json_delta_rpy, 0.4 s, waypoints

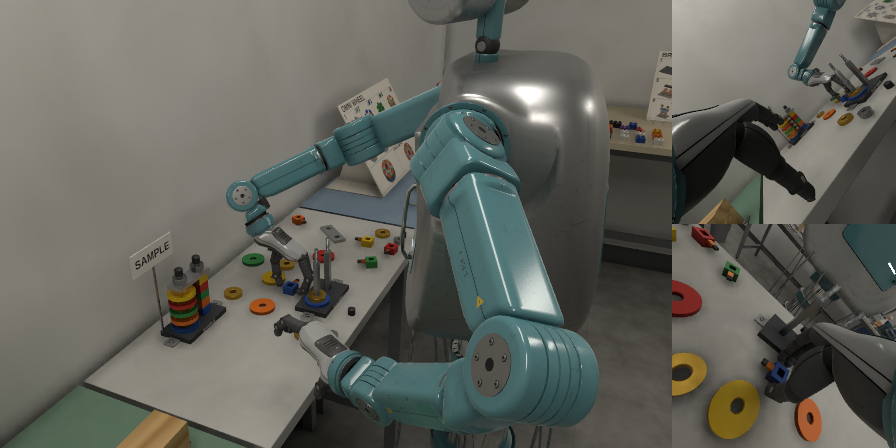R 425 -56 20, 0 0 -100, -99 12 0, 40, tips 15 19 125, 21 74 126, 4 74 125. L 274 250 82, 55 -33 -77, -66 40 -64, 96, tips 15 12 123, 21 -106 124, 4 -106 125. Base. Camera -36 970 710, 30 -85 -44, -94 -33 0

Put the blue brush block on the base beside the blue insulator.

{"right": {"position": {"x": -0.3, "y": 0.2, "z": 0.2}, "grip": 0.29, "thumb": {"thumb_x": 0.0, "thumb_y": 6.0, "thumb_z": 0.0}, "index": {"index_x": 0.0, "index_y": -6.0, "index_z": 0.0}, "middle": {"middle_x": 0.0, "middle_y": -5.0, "middle_z": 0.0}}, "left": {"position": {"x": 0.1, "y": 0.1, "z": 0.0}}, "base": {"forward": -0.1, "left": 0.1, "turn_left": 0.0}}
